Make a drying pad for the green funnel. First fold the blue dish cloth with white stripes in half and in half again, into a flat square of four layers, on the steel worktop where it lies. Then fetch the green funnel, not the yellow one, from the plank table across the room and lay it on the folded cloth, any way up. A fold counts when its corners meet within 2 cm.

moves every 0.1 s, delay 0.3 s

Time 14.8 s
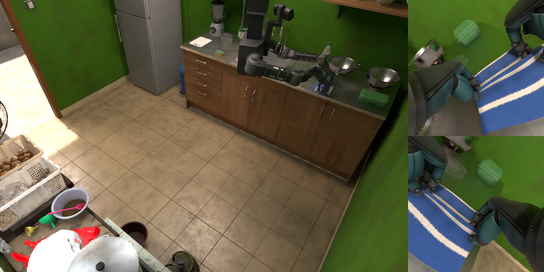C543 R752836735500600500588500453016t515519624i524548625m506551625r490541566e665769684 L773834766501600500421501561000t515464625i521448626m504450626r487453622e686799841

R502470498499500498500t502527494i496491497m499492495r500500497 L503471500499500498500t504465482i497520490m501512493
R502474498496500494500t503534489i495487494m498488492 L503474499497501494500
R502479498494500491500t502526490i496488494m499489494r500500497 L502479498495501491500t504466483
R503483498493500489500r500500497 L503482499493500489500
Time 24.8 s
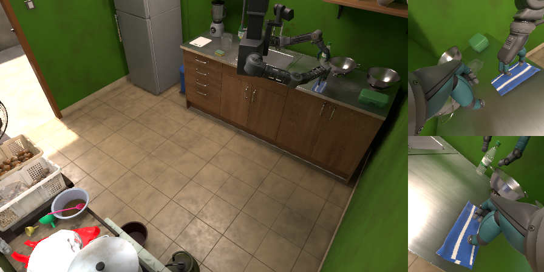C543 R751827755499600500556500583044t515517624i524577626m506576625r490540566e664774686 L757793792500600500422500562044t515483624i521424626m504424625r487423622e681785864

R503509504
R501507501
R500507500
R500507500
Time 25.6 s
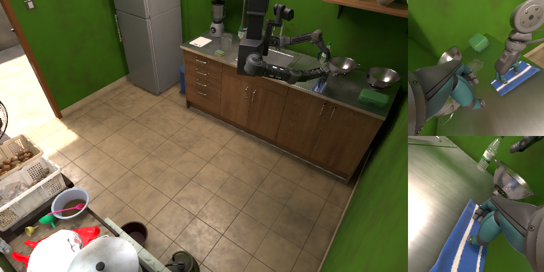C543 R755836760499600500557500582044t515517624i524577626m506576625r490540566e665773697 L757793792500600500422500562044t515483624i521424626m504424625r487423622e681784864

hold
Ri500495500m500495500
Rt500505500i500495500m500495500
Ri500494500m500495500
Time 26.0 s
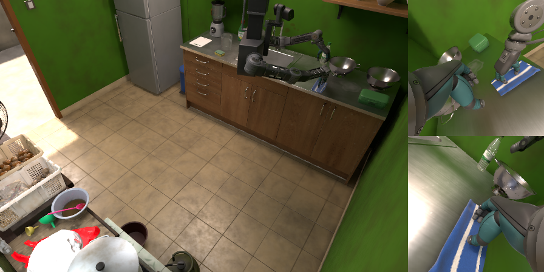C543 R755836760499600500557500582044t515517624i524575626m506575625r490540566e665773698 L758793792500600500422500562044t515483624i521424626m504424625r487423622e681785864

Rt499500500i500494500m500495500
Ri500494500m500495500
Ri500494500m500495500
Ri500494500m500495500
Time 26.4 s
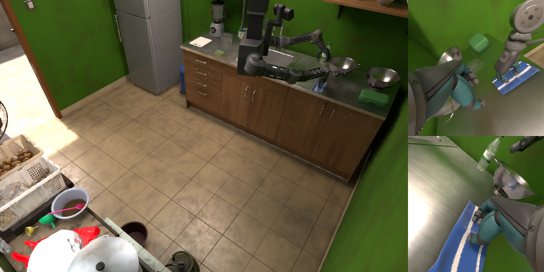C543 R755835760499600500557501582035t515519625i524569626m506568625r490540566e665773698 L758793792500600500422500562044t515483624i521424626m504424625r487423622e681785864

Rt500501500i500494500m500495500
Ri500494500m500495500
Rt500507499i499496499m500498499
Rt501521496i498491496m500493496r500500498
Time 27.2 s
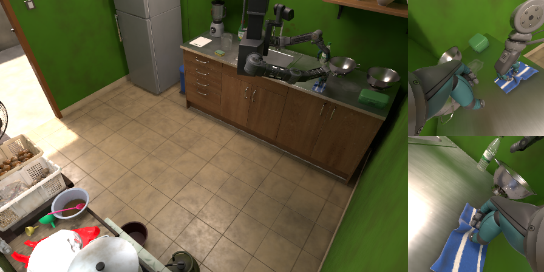C543 R755836760499600500557500582016t515524623i523554624m506556624r490540566e665773697 L758793792500600500422500562044t515483624i521424626m504424625r487423622e681785864

Rt502521492i497488496m500490496r500500497
Ri497487496m500490496r500501497
Rt501520493i498488496m498491496r500501497
Rt500517495i498490497m497492498r500501497
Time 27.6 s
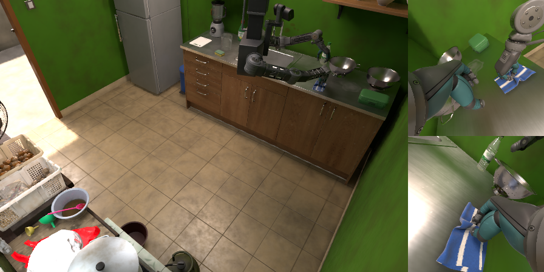C543 R755836760500600500557500582000t516536622i523549623m505549622r490540562e665774697 L758793792500600500422500562044t515483624i521424626m504424625r487423622e681785864

Rt500512497i497493498m499494499
Rt499509498i497495498m501497500r500501498
Rt499507499i498496499
Rt499506499m500498500r500501500
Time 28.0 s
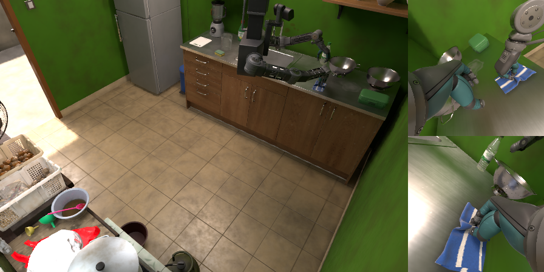C543 R755836760500600500557500582000t517535623i525547625m505546623r490541557e665774697 L758793792500600500422500562044t515483624i521424626m504424625r487423622e681785864

Rt499504499i498497499m500499500r500500502
Rt499503500i498497499r500500503
Rt499502500i499498499m500499500r500499504
Rr500499504
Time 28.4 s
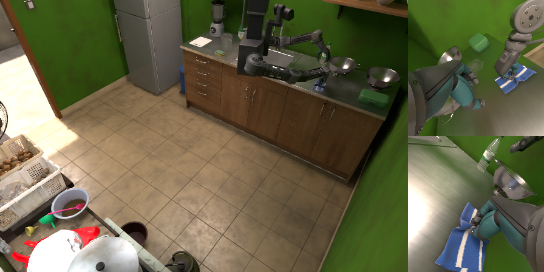C543 R755836760500600500557500582000t517534624i525548625m506547625r490542556e665773697 L758793792500600500422500562044t515483624i521424626m504424625r487423622e681785864

Rt499502500r500499503
R499500499r500499503
R499493499t499502500
R499483499r500500502
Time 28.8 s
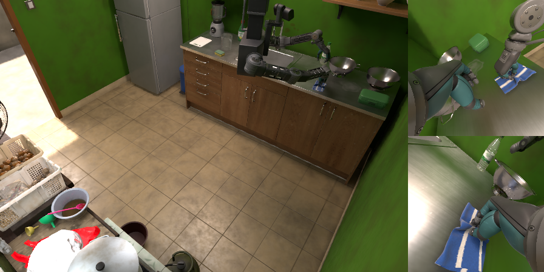C543 R755835760500600500557500582000t516534624i524547625m506547625r490541560e665773697 L758793792500600500422500562044t515483624i521424626m504424625r487423622e681785864

R500474500
R501471501502500498500
R502473504506500496500r500500501e502490484
R503478506509500494500e500493482
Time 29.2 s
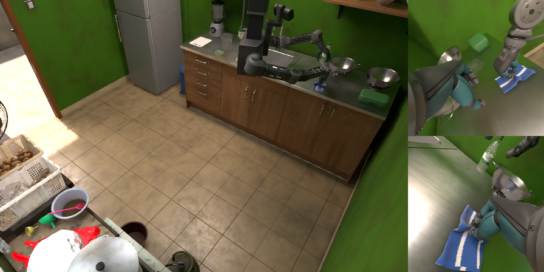C543 R754833760499600500557500582000t515532625i523545624m506547625r490540563e666772696 L757793792500600500422500562044t515483624i521424626m504424625r487423622e681785864

R505481506511500493500e499498483
R505483507512500492500e498503484
R505484508513500492500e497506486
R505488508513500492500e496509489
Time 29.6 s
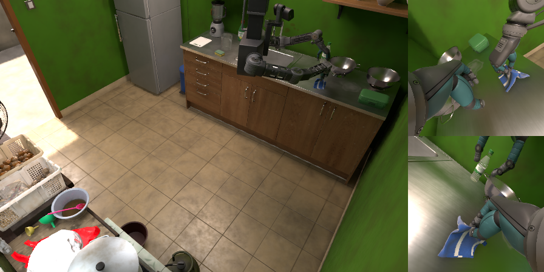C543 R756821762506599508557490582000t515532625i523545624m506547625r490541565e666768690 L757793792500600500422500562044t515483624i521424626m504424625r487423622e681784864

R507493508513500492500
R506496509511500493500
R505499508509500494500
R504499505506500496500e497506500
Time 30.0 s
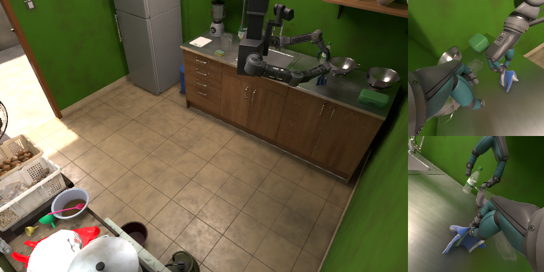C543 R759815766517595525554470578000t515532625i523545624m506547625r490541565e665770685 L757793792500600500422500562044t515483624i521424626m504424625r487423622e681784864

Re499502500
R501499500501500499500
hold
hold
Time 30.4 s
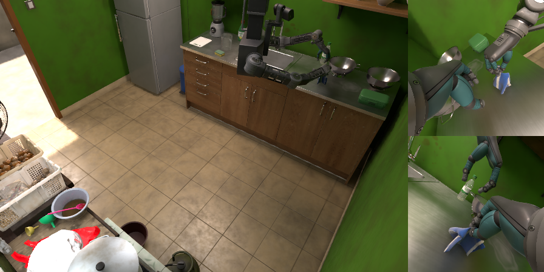C543 R761814769524590536552457574000t515532625i523545624m506547625r490541565e664775685 L757793792500600500422500562044t515483624i521424626m504424625r487423622e681784864

hold
hold
hold
hold
hold
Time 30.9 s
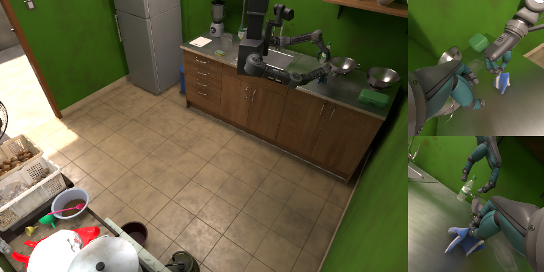C543 R761814769525590536551456574000t515532625i523545624m506547625r490541565e664776685 L757793792500600500422500562044t515483624i521424626m504424625r487423622e681785864

R496507494502500498500
R492515488504501497500
R488523480506501496500
R486523478506500496500
R485523476
R485521476
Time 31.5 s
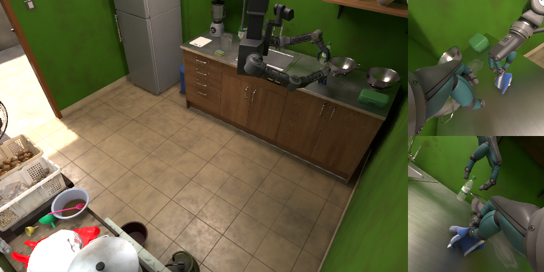C543 R759818766527588539551453572000t515532625i523545624m506547625r490541565e662779681 L757793792500600500422500562044t515483624i521424626m504424625r487423622e681785864

R484520474e484512476
R484519474e484510476
R485514477
R488511483
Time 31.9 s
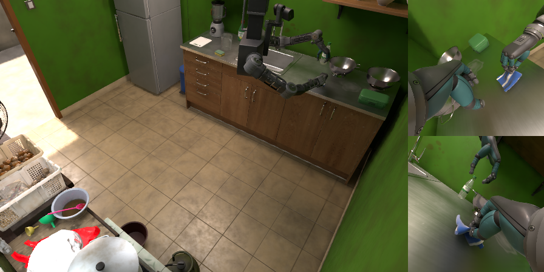C543 R753827757530585543549448570000t515532625i523545624m506547625r490541565e654789672 L757793792500600500422500562044t515483624i521424626m504424625r487423622e681785864

R494505491
hold
R500500500
hold
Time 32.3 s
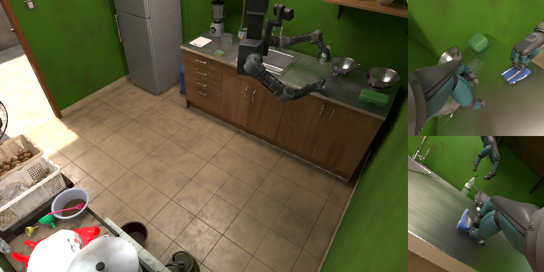C543 R747832749530585543549448570000t515532625i523545624m506547625r490541565e648792663 L757793792500600500422500562044t515483624i521424626m504424625r487423622e681785864

hold
Rt500502499i501503501m500502500
Rt500497499i502512503m500511501r500500501
Rt500492499i501522502m500517500
Rt500490500i501524501m500518500
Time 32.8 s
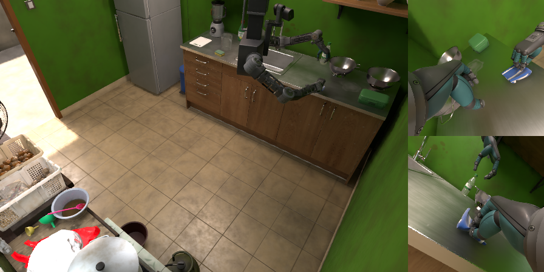C543 R746833748530585543549448570000t515532625i523545624m506547625r490541565e647793663 L757793792500600500422500562044t515483624i521424626m504424625r487423622e681785864

Ri500515499m500515499
Ri499508499m500509500
hold
hold
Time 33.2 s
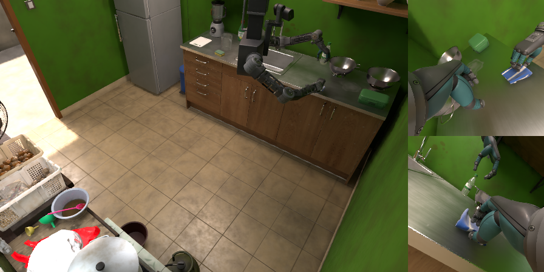C543 R746832748530585543549448570023t515525624i524564626m506563625r490541566e647793663 L757793792500600500422500562044t515483624i521424626m504424625r487423622e681785864

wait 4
R499500499499500501500 L498496498500499500500
R498500497496500503500 L493489493500497500500
R496500495492500505500 L486480486500495500500
R495500492488500508500 L480471481500494500500
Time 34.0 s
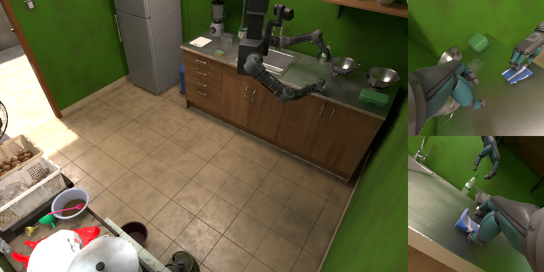C543 R747832748530585543549448570035t515521625i523572625m506572625r490541566e647793663 L757793792500600500422500562044t515483624i521424626m504424625r487423622e681785864

R492500488486500510500 L476465478500493500500
R490499485485499510500e510466491 L474462476500492500500
R489492484484499510500 L474463476500492500500
R491480485484500510500 L475464476499492500500
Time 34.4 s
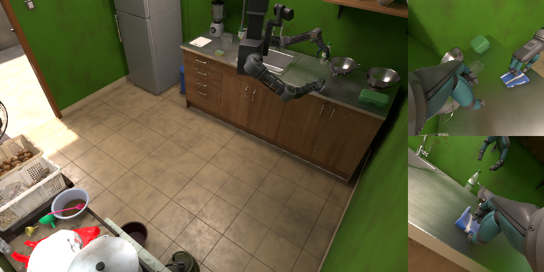C543 R745833747525590536551456574035t515521625i523572625m506572625r490541566e650786660 L754788789500600500419500559044t515483624i521424626m504424625r487423622e683783863

R490471482488504509500 L479468480499493500500e517483484
R486472472493511506500 L483475484500495501500e513478492
R481476461497516504500 L489485491500497501500e507481499
R479478457499518502500 L495494495
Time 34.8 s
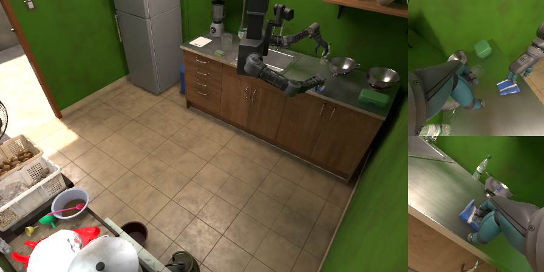C543 R740830739510599514556483581035t515521625i523572625m506572625r490541566e654772657 L742771779501600500412501548044t515483624i521424626m504424625r487423622e690779856

R480479457500518502500 L499499499
R480479457499518502500
R481479457499518503500e470482470
R480479457499519503500e471483474
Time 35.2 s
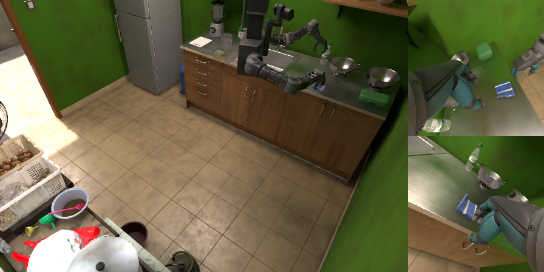C543 R734820727505600506569492571035t515521625i523572625m506572625r490541566e648761645 L737764775500600500410500544044t515483624i521424626m504424625r487423622e693772853

R481479457499519502500e470484476
R480478457499518502500
R480478457499518502500
R481479456499518503500
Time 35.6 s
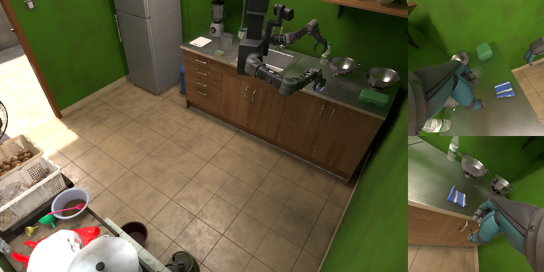C543 R725811707504600504587495548035t515521625i523572625m506572625r490541566e635754633 L737764774500600500410500544044t515483624i521424626m504424625r487423622e693773853

R481479457499518502500
R481480458499517502500
R484483464499515502500
R488486472499512502500e482492494
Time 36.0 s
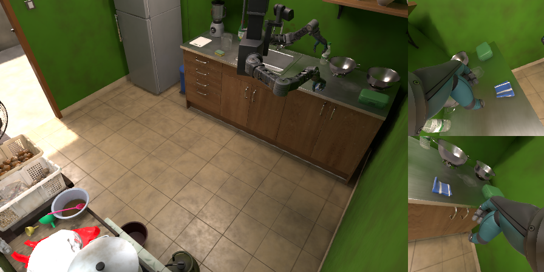C543 R717803692503600502596497527035t515521625i523572625m506572625r490541566e622750625 L737764774500600500410500544044t515483624i521424626m504424625r487423622e694773853

R492491483500507501500
R496496492500503501500
hold
hold
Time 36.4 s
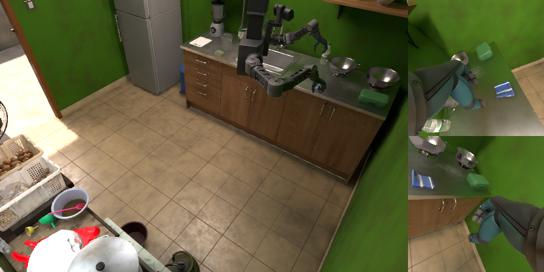C543 R709795675500600500600500503035t515521625i523572625m506572625r490541566e611747620 L737764774500600500410500544044t515483624i521424626m504424625r487423622e693773853

hold
L503508501499503499500
L507517503498506497500
L512528505497510496500
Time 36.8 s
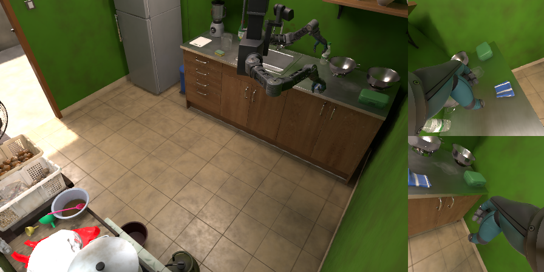C543 R708794674500600500600500500035t515521625i523572625m506572625r490541566e609747620 L737764775500600500410500544044t515483624i521424626m504424625r487423622e693773853

L515534506495513495500
L517539507494515494500
L517540507494516494500
L518541507494516494500
